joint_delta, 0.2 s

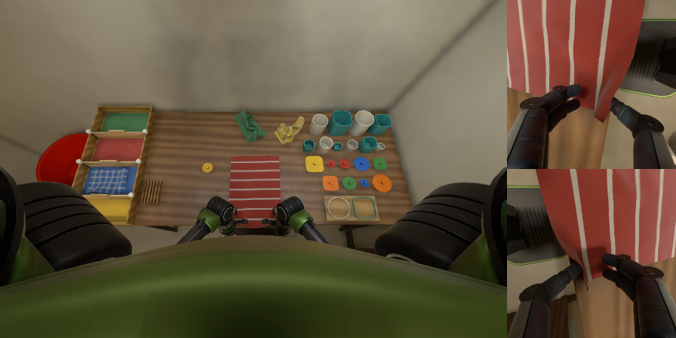R joints -34 -29 101 17 -88 29, 214 -105 28, 30 10 -95, 95 -2 30, 28, tips 0 -23 145, 12 23 146, -12 22 147. L joints -37 -28 101 18 -88 32, 214 94 28, 29 -10 -95, -96 -2 -29, 29, tips 0 23 146, 12 -22 146, -12 -23 146. Torso joints 806. Base. Head 0 69. Camera 86 0 986, 36 0 -93, 0 -100 0

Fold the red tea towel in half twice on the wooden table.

R493497497502508505491t500505500i500495500m500495500 L491496500503506507491t500495500i500505500m500505500 B500500500 E500500
